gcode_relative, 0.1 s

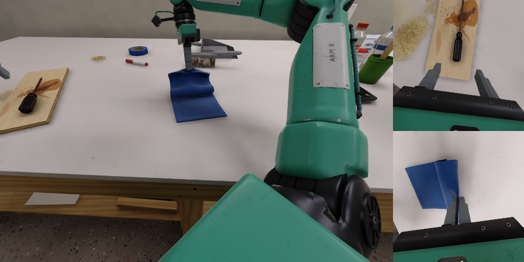R 561 -423 93, -26 13 -96, 84 -46 -29, 4. L 719 76 152, 50 -16 -85, -31 -95 0, 70. Camera 117 -57 306, 54 -50 -68, -67 -74 0

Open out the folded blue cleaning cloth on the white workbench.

T1 G91 G1 X9.9 Y-5.6 Z-7.4 A0.4 B0.9 C0.0 S1.8
